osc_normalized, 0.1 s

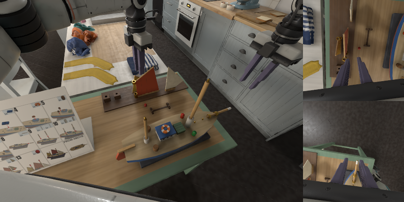R 573 -304 238, 1 1 -100, -85 -52 -1, 36. L 597 141 225, -3 1 -100, -73 -69 2, 24. Base. Head 9 51. Camera 145 12 572, 62 10 -77, 16 -99 0

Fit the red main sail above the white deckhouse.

[0.000, 0.000, 0.000, 0.000, 0.000, 0.000, 0.44, 0.067, 0.009, -0.024, -0.005, -0.021, -0.101, 0.63, 0.000, 0.000, 0.000, 0.000, 0.000]
